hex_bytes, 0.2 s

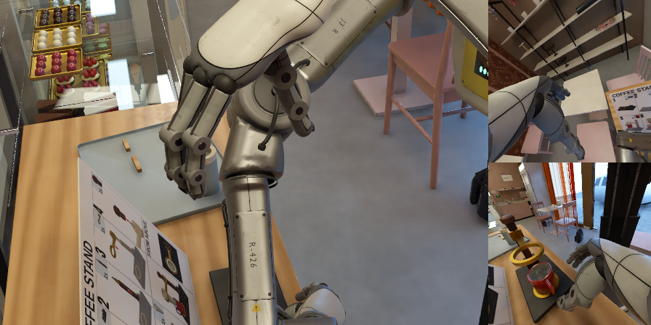R 13 828 738, -47 75 47, 71 0 70, 72, tips 11 7 134, 26 95 136, 7 95 136, -11 44 71. L -24 333 495, 0 100 0, 83 0 56, 104, tips 9 10 133, 25 -112 135, 7 -113 135, -11 -113 131. Base. Camera 899, -4 58 81, 100 7 0

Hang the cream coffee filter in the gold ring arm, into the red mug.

8B99307847C27898663D47F77CA80080382D8008008368008008008007F67FE801800800800000800800800800800800800800800800800800800800800
